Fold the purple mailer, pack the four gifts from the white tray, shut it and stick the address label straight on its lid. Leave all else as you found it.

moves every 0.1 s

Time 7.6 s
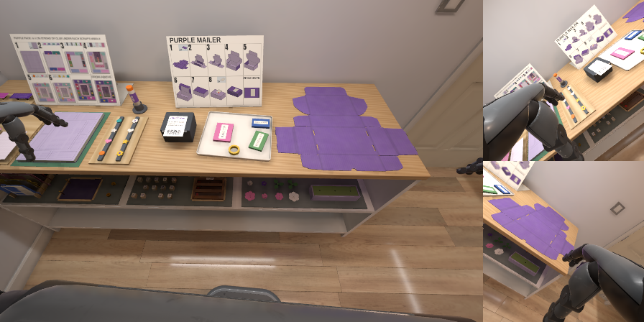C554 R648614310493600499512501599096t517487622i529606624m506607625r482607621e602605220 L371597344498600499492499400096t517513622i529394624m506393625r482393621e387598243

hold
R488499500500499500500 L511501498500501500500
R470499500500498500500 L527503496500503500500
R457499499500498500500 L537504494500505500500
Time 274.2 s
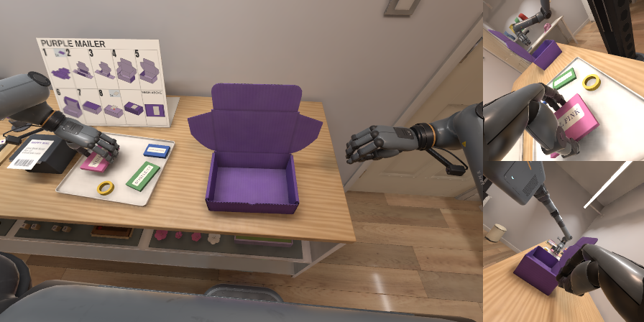C554 R574609331443582497418444511000t516546622i524553625m506552625r487552621e611595245 L385633353500600509401499516070t516498623i527411625m506410625r484413621e383551284

Rt502505498i499493497
Rt502504499i500494498m500497498 Lt502486500r500502500
Rt502506498i499493498m500496498
Rt503508497i499492497
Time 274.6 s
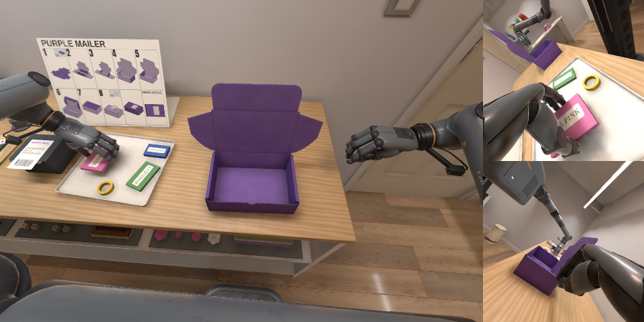C554 R574609331443582497418444511000t516546623i524553626m506552625r487552621e611595245 L385633353500600509401499516070t517497623i527411625m506410625r484413621e383551284

Rt502505498i499493497
Rt502504498m500497498
Rt502507497i499492497m500496498
Rt503513495i499489496m500494497
Rt504517492i499487494m500493496
Rt503515494i499488495m500494497
Rt503513495i499489495
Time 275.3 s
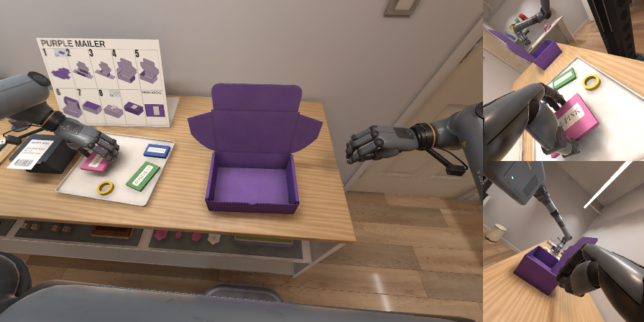C554 R574609331443582497418444511000t515547622i524553625m506552625r487552621e611595245 L385633353500600509401499516070t517497623i527411625m506410625r484414621e383551284

Rt504515494i499487495m500493497
Rt503512495i499489496m500494497
Rt503509496i499490496m500495497
Rt503506498i499492497
Rt503509496i499491496
Rt503513495i499489496m500494497
Ri499489495
Rt503514494i499488495
Rt503510496i499490496m500495497 Lt500487500
Rt503512495i499489496m500494497
hold
Rt503511496
Rt503510496i499490496m500495497
Rt503509496
Rt503509497i499491497
Rt503512495i499489495m500494497
Rt503513495
Rt503510496i499490496
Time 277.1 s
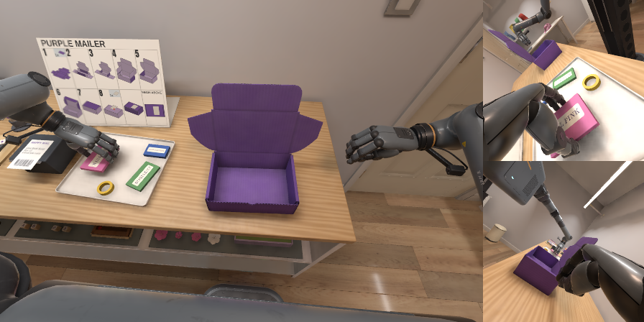C554 R574609331443582497418444511000t515547622i524553625m506552625r487552621e611595245 L385633353500600509401499516070t517497623i527411625m506410625r484414621e383551284

Rt503513495i499489496
hold
Rt503510496i499490496
Rt503507497i499491496m500495497
hold
Rt503511496i499490496m500494497
Rt504517493i499486495m500493497
hold
Rt503509496i499490496m500495497
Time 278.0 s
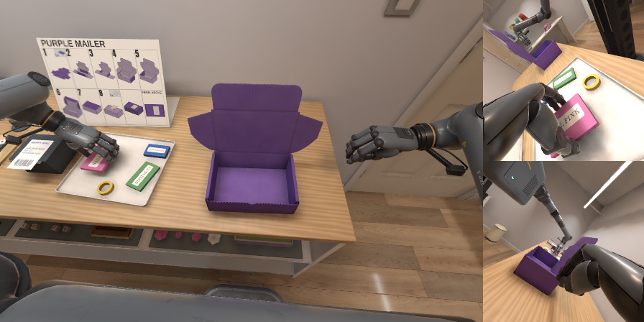C554 R574609331443582497418444511000t515548622i524553626m506552625r487552621e611595245 L385633353500600509401499516070t517497623i527411625m506410625r484414621e383551284

Rt502503499i499493497m500496498
Rt502505498
Rt503510496i499490496m500495497 Lt502486501i500508500
Rt503511496m500494497
Rt503512495i499489496
